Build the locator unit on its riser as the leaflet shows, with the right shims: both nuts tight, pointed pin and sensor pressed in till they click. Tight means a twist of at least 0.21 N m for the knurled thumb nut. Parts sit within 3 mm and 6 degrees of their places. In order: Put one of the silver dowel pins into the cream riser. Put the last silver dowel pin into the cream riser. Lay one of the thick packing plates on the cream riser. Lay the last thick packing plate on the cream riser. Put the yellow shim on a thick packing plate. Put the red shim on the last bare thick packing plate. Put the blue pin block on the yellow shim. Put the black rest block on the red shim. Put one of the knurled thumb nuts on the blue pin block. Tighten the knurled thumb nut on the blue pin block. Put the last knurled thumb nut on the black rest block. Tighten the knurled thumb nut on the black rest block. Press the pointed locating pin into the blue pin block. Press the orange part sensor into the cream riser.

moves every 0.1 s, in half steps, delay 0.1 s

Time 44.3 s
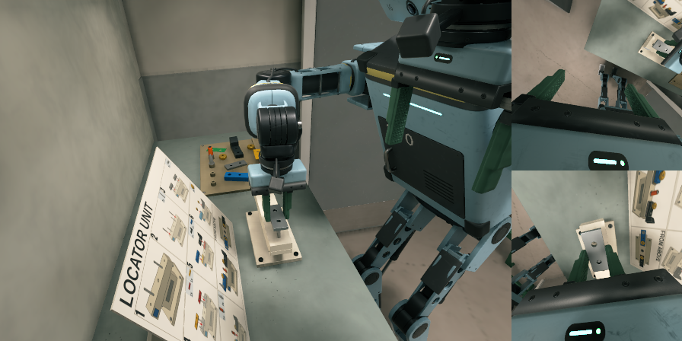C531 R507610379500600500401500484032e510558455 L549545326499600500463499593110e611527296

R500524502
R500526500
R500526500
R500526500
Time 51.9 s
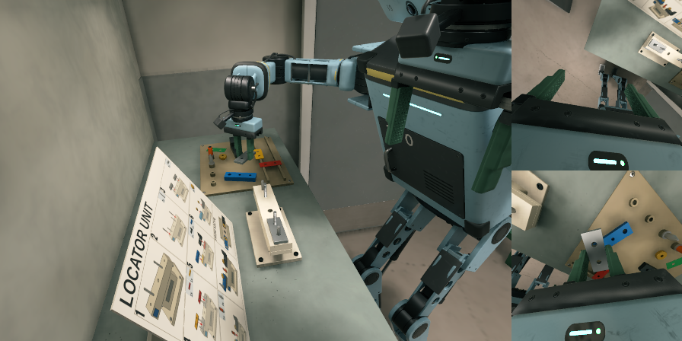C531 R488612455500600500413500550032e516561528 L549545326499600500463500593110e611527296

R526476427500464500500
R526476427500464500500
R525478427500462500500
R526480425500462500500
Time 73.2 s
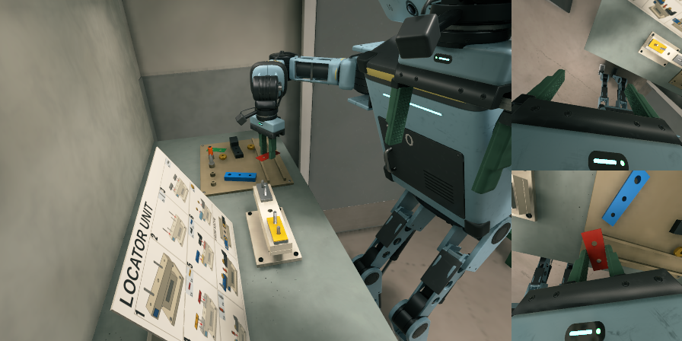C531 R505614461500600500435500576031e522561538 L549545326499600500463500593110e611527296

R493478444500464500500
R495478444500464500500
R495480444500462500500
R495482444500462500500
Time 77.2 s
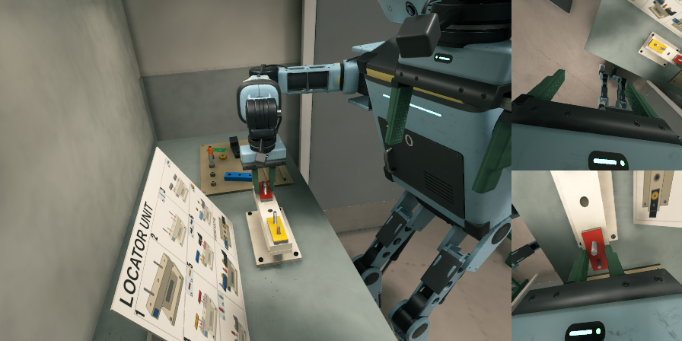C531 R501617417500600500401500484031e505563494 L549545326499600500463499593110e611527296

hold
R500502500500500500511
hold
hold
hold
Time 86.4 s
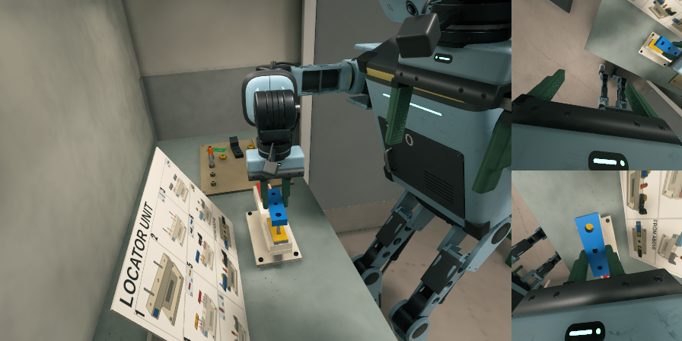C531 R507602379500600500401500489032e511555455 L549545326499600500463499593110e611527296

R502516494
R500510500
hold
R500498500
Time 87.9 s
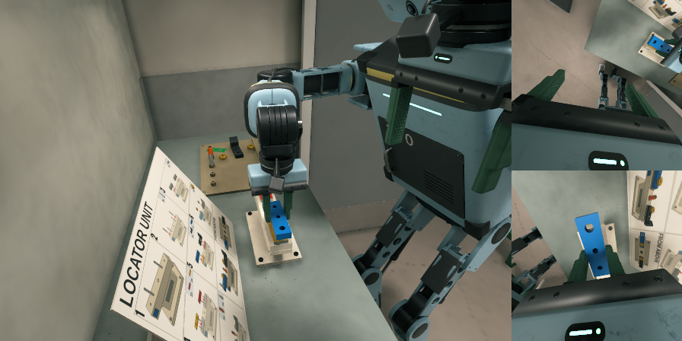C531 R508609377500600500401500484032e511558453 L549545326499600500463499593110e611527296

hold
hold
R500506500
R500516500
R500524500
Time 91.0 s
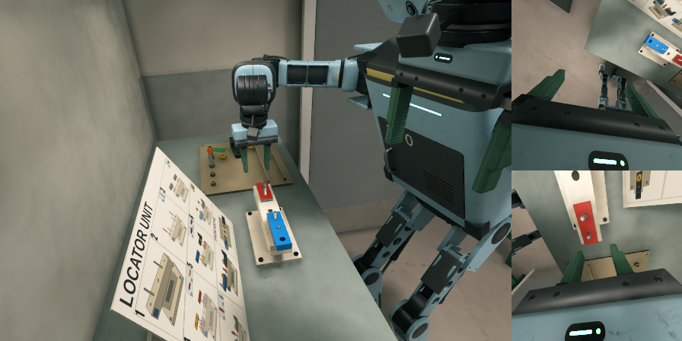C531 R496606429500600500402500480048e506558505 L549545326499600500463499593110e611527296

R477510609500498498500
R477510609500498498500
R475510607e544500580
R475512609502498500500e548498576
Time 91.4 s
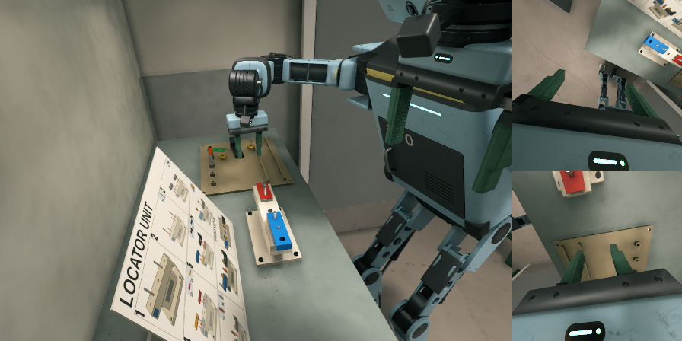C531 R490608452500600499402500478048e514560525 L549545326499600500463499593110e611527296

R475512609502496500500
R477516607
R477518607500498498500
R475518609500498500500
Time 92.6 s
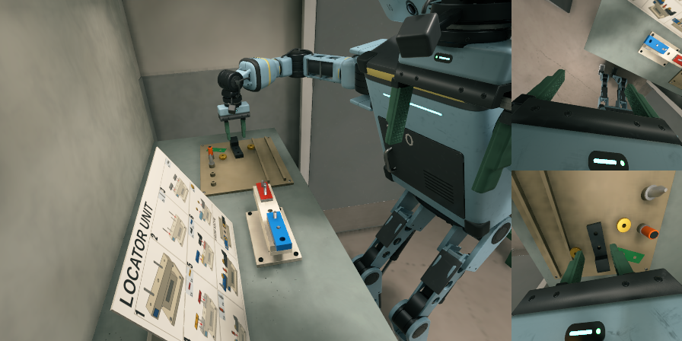C531 R476621514500600499404500473048e541563555 L549545326499600500463499593110e611527296

hold
R500506500
R500502500
hold
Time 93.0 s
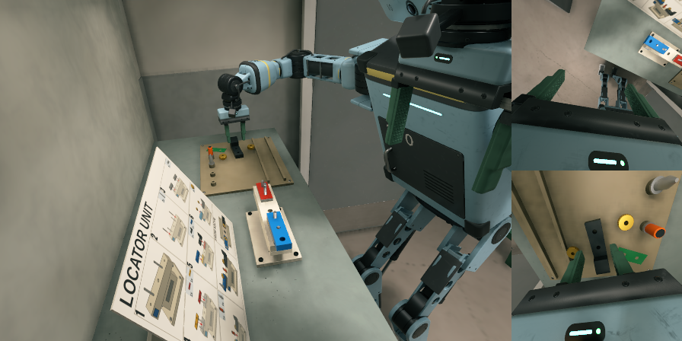C531 R475624515500600500404500473048e541563555 L549545326499600500463499593110e611527296

hold
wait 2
R498508500
R498518500500502500500
R498530500
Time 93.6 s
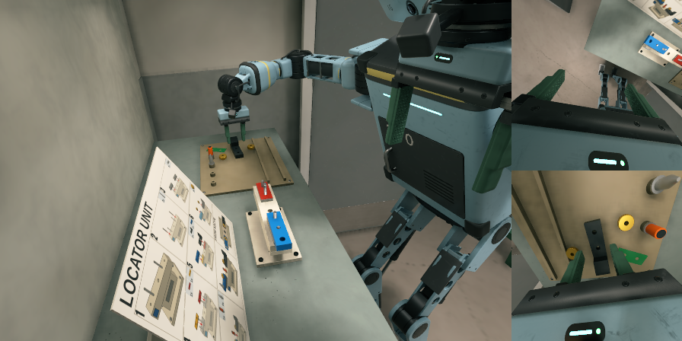C531 R475626515500600500404500473048e540564555 L549545326499600500463499593110e611527296

R498536498
R500538500
R500536500
R500530500
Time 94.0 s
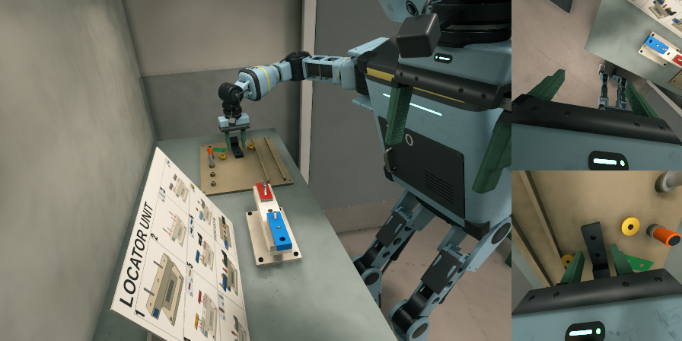C531 R475633515500600500404500474048e540565554 L549545326499600500463499593110e611527296

R500522500
R500512500
hold
hold
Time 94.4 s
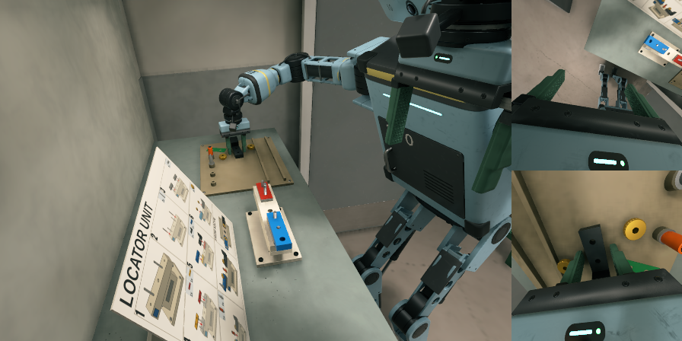C531 R475637515500600500404500474048e539566554 L549545326499600500463499593110e611527296

R500498500500500500460
R500498500500500500460
R500500500500500500460
R500500500500500500468
hold
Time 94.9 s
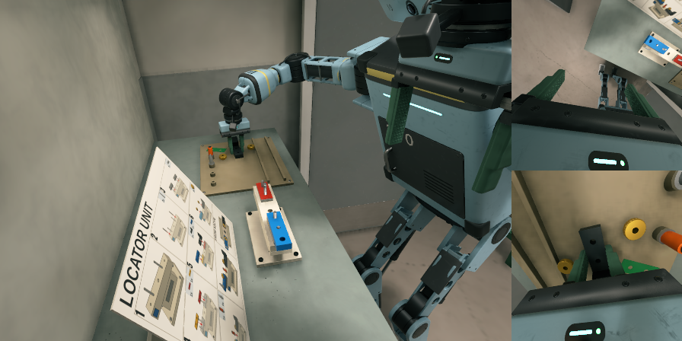C531 R475637515500600500404500473032e539566554 L549545326499600500463499593110e611527296

hold
R500482498
R502464492
R505446472500502502500e498484500
R512438451e492484496
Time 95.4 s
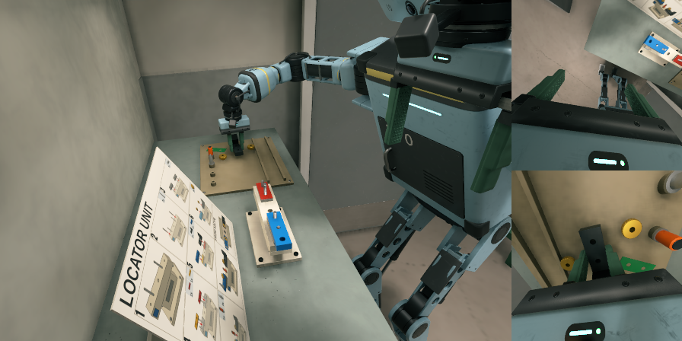C531 R475633514501600500403501474032e539565554 L549545326499600500463500593110e611527296

R517438429e484488489
R522446415500502500500e475494481
R523450405500504500500e467494474
R525456403e460494466
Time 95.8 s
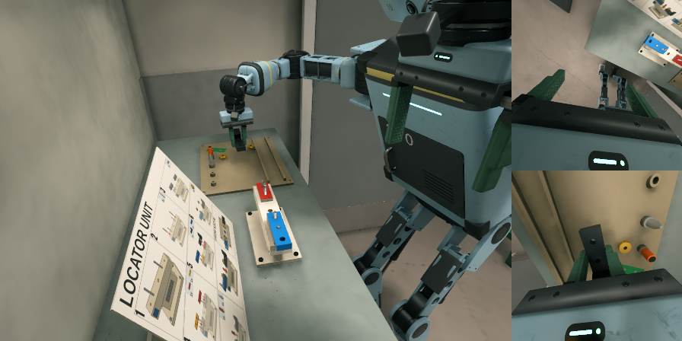C531 R479621498500600499403500476032e536563552 L549545326499600500463500593110e611527296

R525460401502502500500e456492462
R525460399e452492454
R527464399500502500500e452492450
R527464397500504502500e451488442
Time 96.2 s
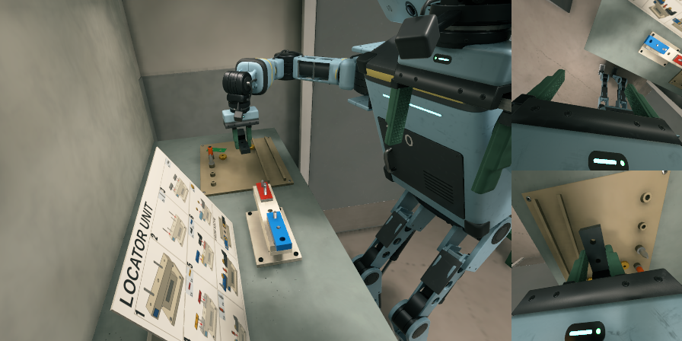C531 R485613477500600500403500477032e527562543 L549545326499600500463500593110e611527296

R527472401e451490436
R525468399500502500500e451488428
R527472399500504500500e454488424
R527476397e456488418
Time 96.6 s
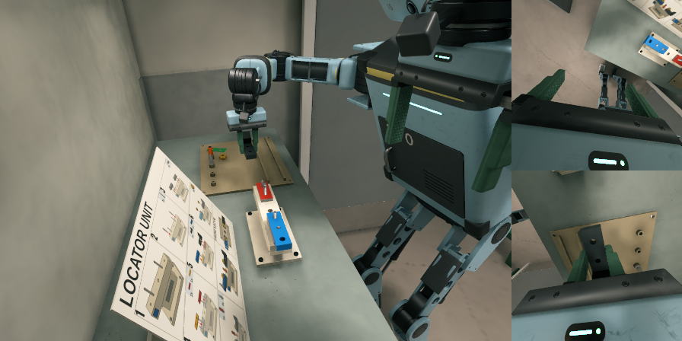C531 R491607455500600500402500480032e517559530 L549545326499600500463500593110e611526296

R527476397500502502500e460486410
R527476397500502500500e466486410
R525482403500504500500e472488411
R522488411e480488419
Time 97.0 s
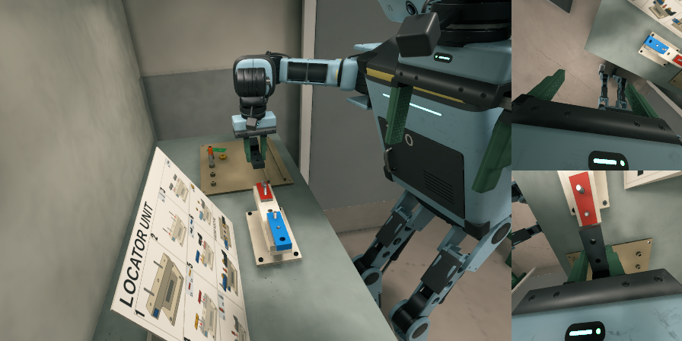C531 R497603433500600500402500482032e508557511 L549545326499600500463500593110e611527296

R519498429
R514504449
R507512472502502500500
R502512490
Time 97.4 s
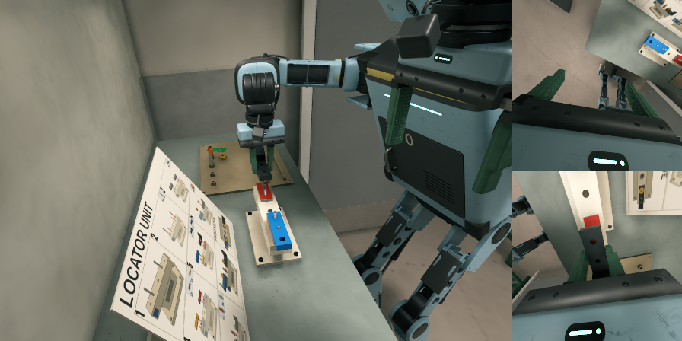C531 R500604419500600500401500483032e505556497 L549545326499600500463500593110e611527296

R500508500
hold
R500498500
hold
hold
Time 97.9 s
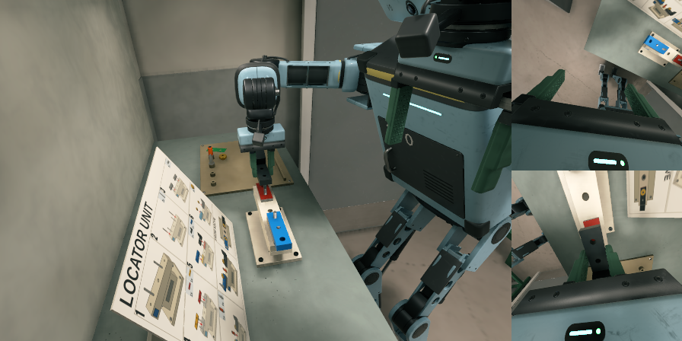C531 R500606419500600500401500484032e505557495 L549545326499600500463499593110e611527296

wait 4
R502496502
hold
hold
hold
R502500500
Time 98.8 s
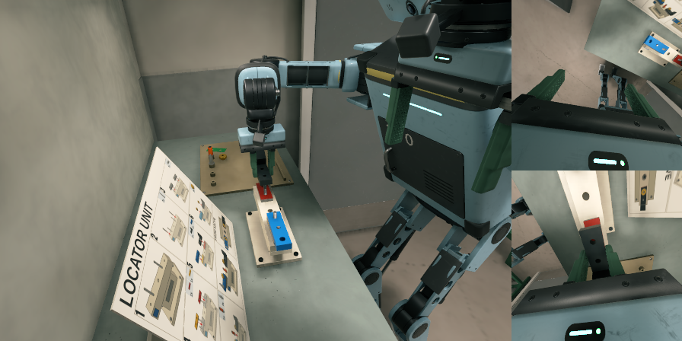C531 R501606419500600500401500484032e505557495 L549545326499600500463499593110e611527296

R502502500
R502506500
R502506500
R502506500
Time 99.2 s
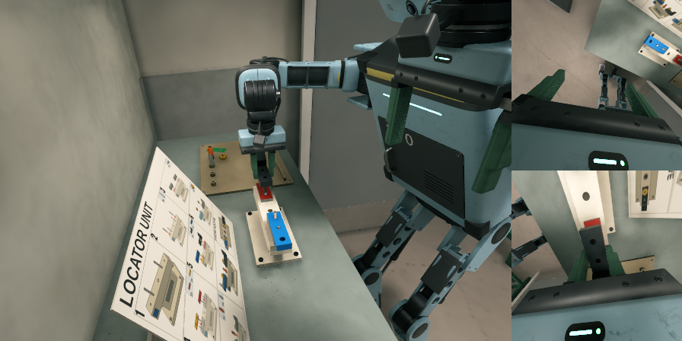C531 R501607419500600500401500484032e505558495 L549545326499600500463499593110e611527296

R500506500
hold
hold
hold
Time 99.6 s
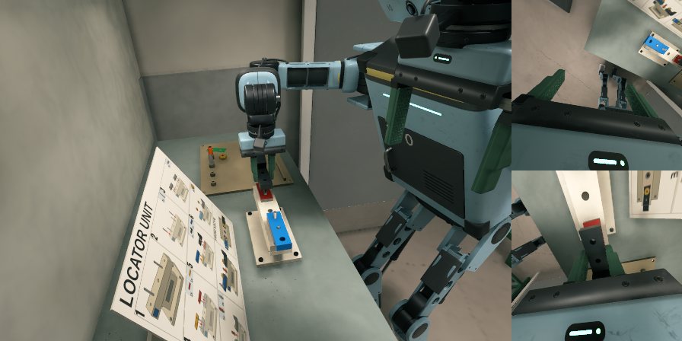C531 R501609419500600500401500484032e505559495 L549545326499600500463499593110e611527296

R502504500
R502514500
R502522500
R502524500
R502522502
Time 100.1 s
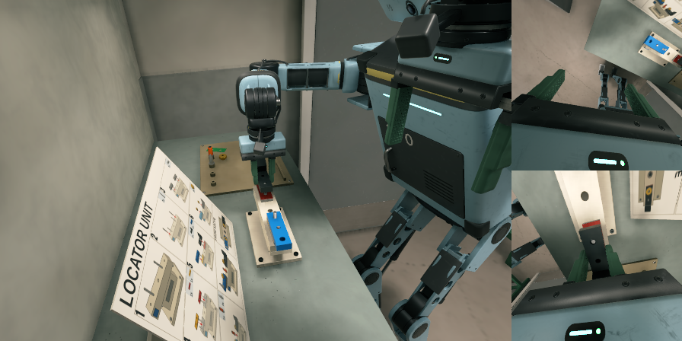C531 R501612419500600500401500484032e505560496 L549545326499600500463499593110e611527296

R502516502
hold
hold
hold
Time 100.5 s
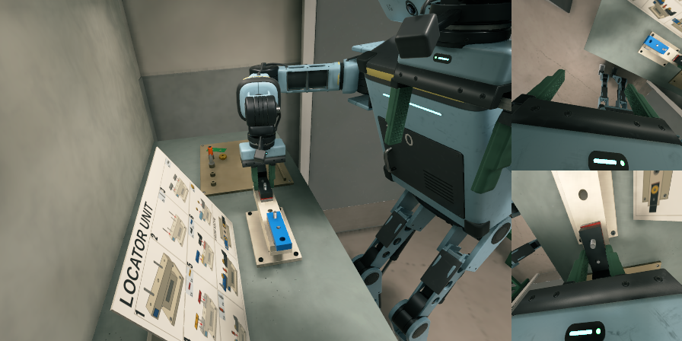C531 R501616419500600500401500484032e505563496 L549545326499600500463499593110e611527296

R502500500500498500510
hold
hold
hold
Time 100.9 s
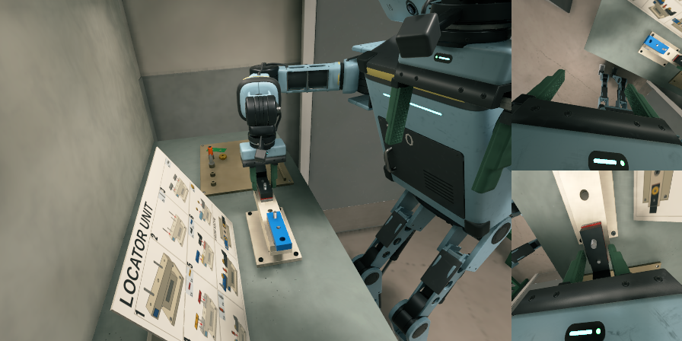C531 R501616419500600499401500483042e505563496 L549545326499600500463499593110e611527296

hold
hold
hold
R500482500
R498460502
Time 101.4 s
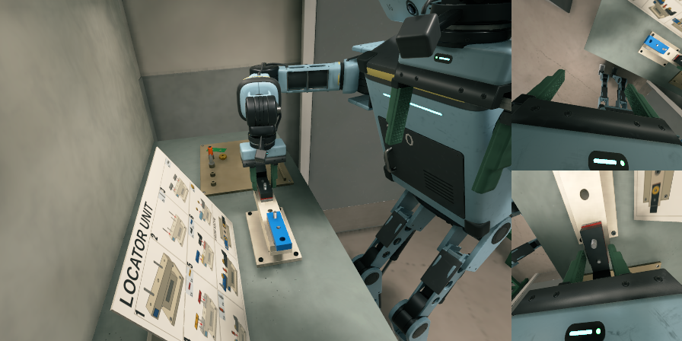C531 R501616419500600500401500483042e505563496 L549545326499600500463499593110e611527296

R493440512500498500500
R489434527500494500504
R477440553500488500500
R466456578500480500500
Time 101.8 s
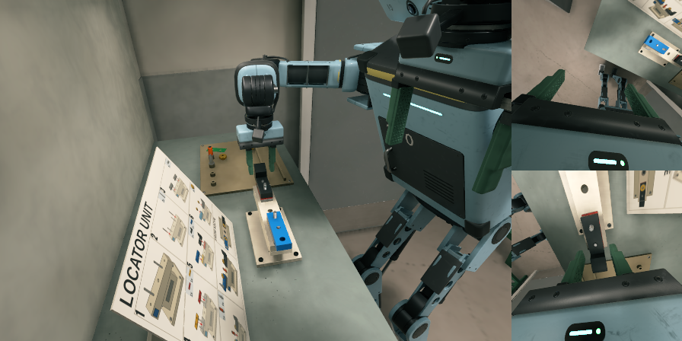C531 R499603423500600499402500480046e505558498 L549545326499600500463499593110e611527296

R457476596500476498500e522488583
R455494600500476498500
R455508600502476500500
R455516600502476500500
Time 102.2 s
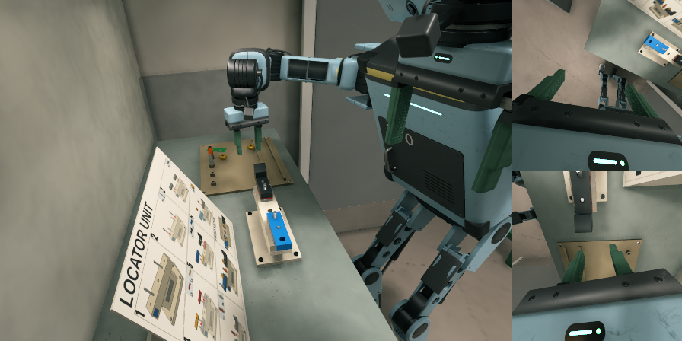C531 R490599443500600499407500464046e510555514 L549545326499600500463499593110e611527296

R455522598500476500500
R455528598500476500500
R457532596500476500500
R457536594500476500500
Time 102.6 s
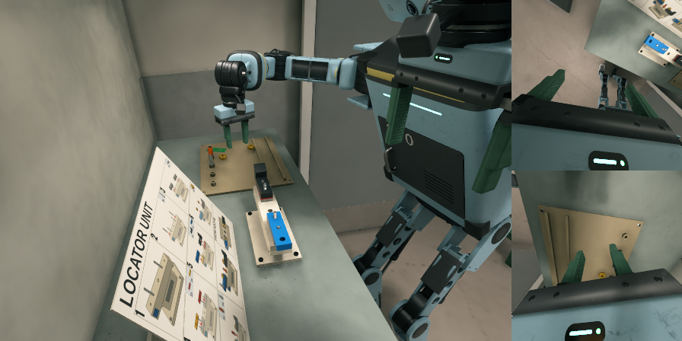C531 R480604464500600500415500448046e517559529 L549545326499600500463499593110e611527296

R458538592500476500500
R458542592502476500500
R460546590502478500500e527506531
R462550588500478500500
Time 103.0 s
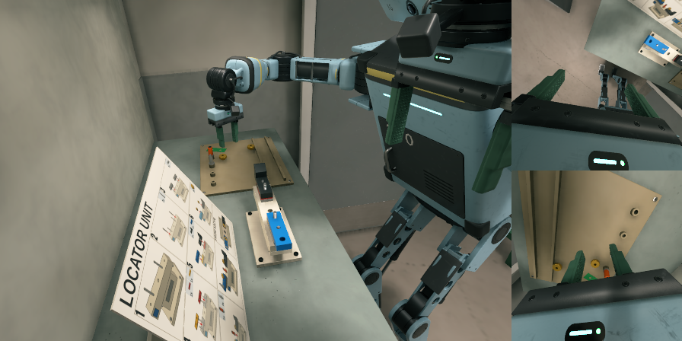C531 R471613484500600500425500433046e523562539 L549545326499600500463499593110e611527296

R464552580500480500500
R469554571500482500500
R476550551500486500500
R482544535500492502500
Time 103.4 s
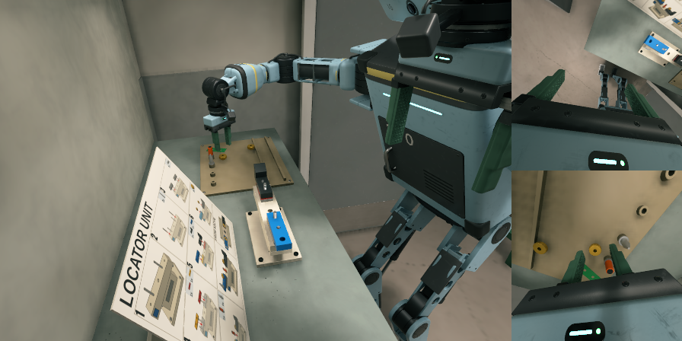C531 R463624501500600500436500424046e527564543 L549545326499600500463499593110e611527296

R491534518500496502500
R498524508
R500512500
R500504498
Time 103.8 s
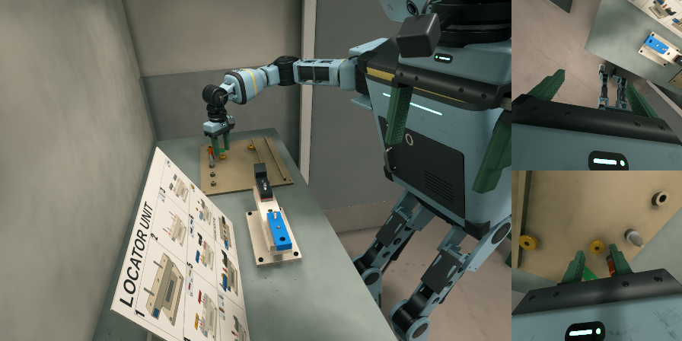C531 R462631504500600500438500422046e527566543 L549545326499600500463499593110e611527296

hold
hold
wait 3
R500512500
R502522502
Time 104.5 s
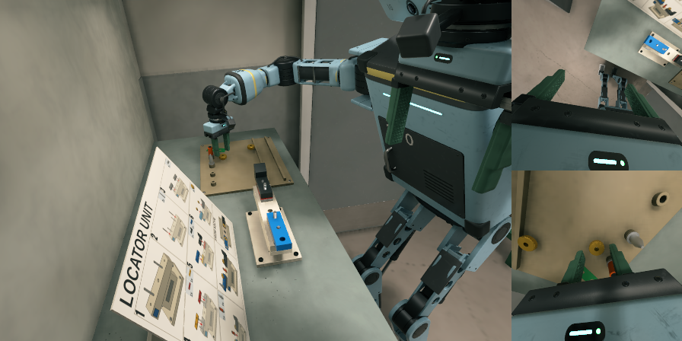C531 R462631504500600500438499422046e527567543 L549545326499600500463499593110e611527296

R502526502
R500522500
R500514498
hold
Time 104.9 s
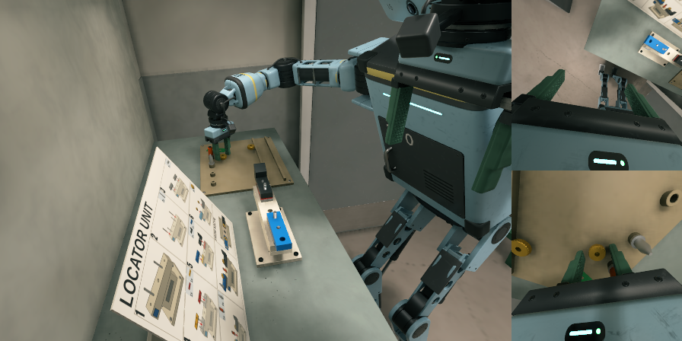C531 R462636504500600500438500422046e527568543 L549545326499600500463499593110e611527296

hold
R500500502500500500460
R500500500500500500460
R500500500500500500460
hold
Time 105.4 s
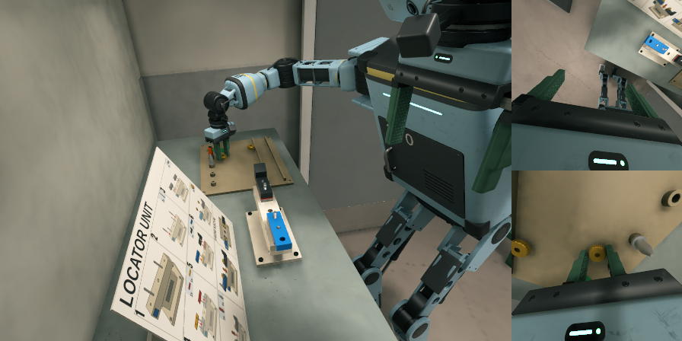C531 R462637504500600500438499422030e527568543 L549545326499600500463499593110e611527296

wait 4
R498500500
hold
hold
hold
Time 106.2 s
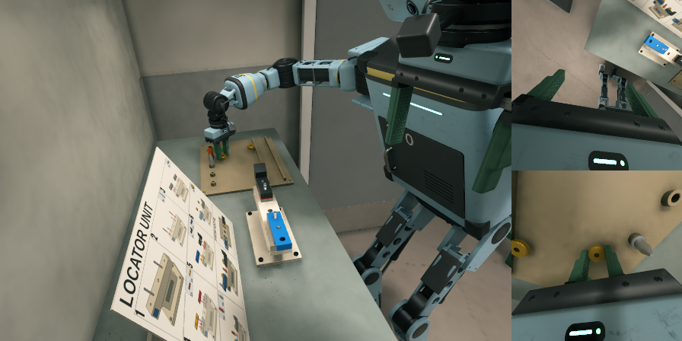C531 R462637504500600500438500422029e527568543 L549545326499600500463499593110e611527296

R500482496
R502464492500498500500
R509450476500494500500
R516444457500492500500
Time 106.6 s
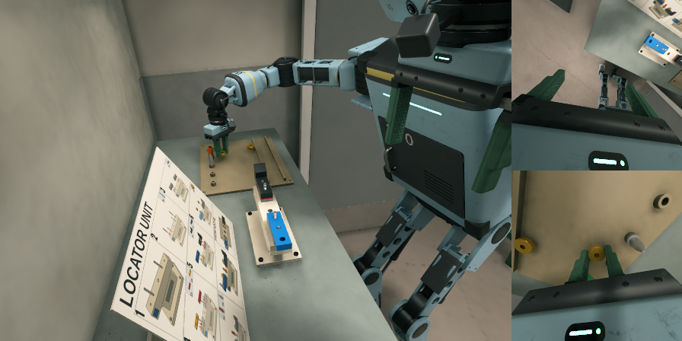C531 R462632503500600500438500421029e527567543 L549545326499600500463499593110e611527296

R523442435500488500500e488480489
R528444421500484498500e481480481
R530448411502482498500e475484473
R532454409502482500500
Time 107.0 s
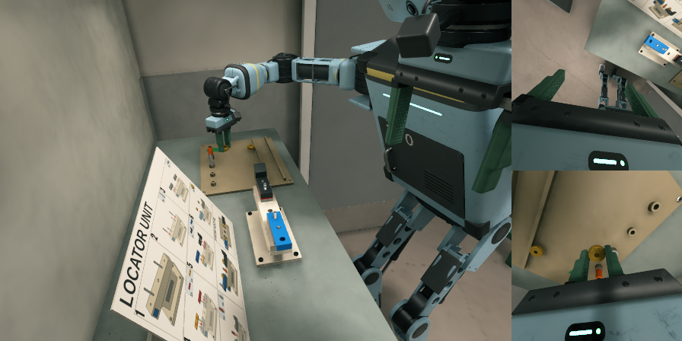C531 R468620488500600500447500415029e525564541 L549545326499600500463499593110e611527296

R534458408500482500500
R534462408498482498500
R535464406500482500500
R535466404500480500500
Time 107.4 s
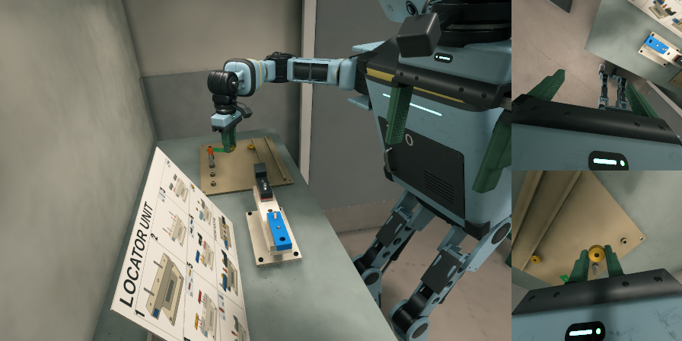C531 R475611469500600500458500409029e519562533 L549545326499600500463500593110e611527296

R535468404500480500500e467482440
R535470402500482500500e467480434
R535472404500482500500e469484430
R535474402500480500500e471490427
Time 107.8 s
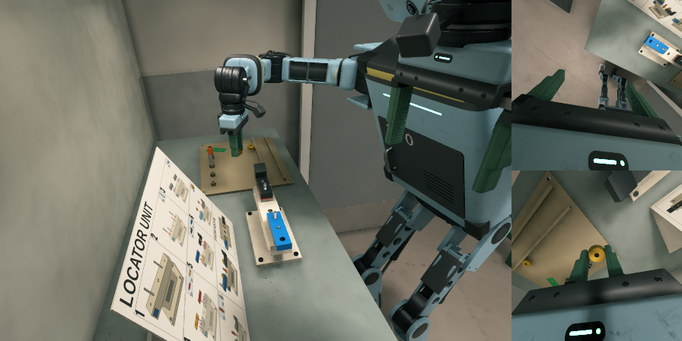C531 R483604448500600500472500404029e512558520 L549545326499600500463500593110e611527296

R533474401500480500500e476484423
R535478402500480500500
R537480402500480500500
R537484400500480500500
